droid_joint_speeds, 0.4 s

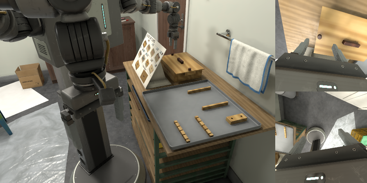R joints 114 34 -109 97 -82 19 151, 543 -275 406, 0 0 -100, 0 -100 0, 110. L joints 117 121 -113 42 -80 -10 -109, -37 826 166, 0 0 -100, 85 -52 0, 78. Torso joints 860. Base. Camera 863 -448 718, -62 58 -53, 71 70 -7

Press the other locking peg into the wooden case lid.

[0.00, 0.00, 0.00, 0.01, 0.00, 0.00, 0.01, 0.00, -0.67, 0.04, 0.27, 0.89, -0.02, 0.33, 0.79, 0.04, 0.002, 0.000, 0.000, 0.000]
